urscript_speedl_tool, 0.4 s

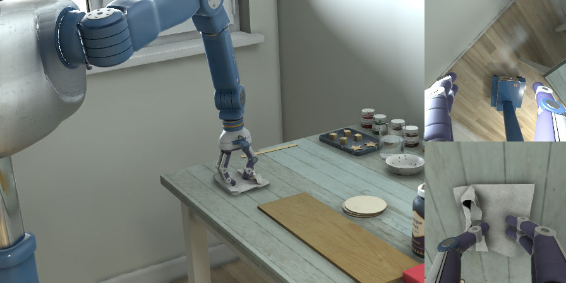R 19 739 1733, 4 100 2, -91 4 -42, 27, tips 0 -19 144, 12 25 146, -12 25 145. L -485 451 2031, 0 100 0, 95 0 -31, 126, tips 0 75 145, 12 -74 147, -12 -74 147. Camera 759, -3 34 94, 100 8 0

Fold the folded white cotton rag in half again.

speedl(in_tool([0.001, -0.012, 0.001, -0.02, -0.01, -0.01]), a=5) # right
rq_move(141) # right
set_thumb([0.000, -0.038, 0.005]) # right
set_index([0.000, 0.030, 0.003]) # right
set_middle([0.000, 0.025, 0.003]) # right
speedl(in_tool([0.000, 0.000, 0.000, 0.00, 0.00, 0.00]), a=5) # left
rq_move(0) # left
set_thumb([0.000, 0.000, 0.000]) # left
set_index([0.000, 0.000, 0.000]) # left
set_middle([0.000, 0.000, 0.000]) # left
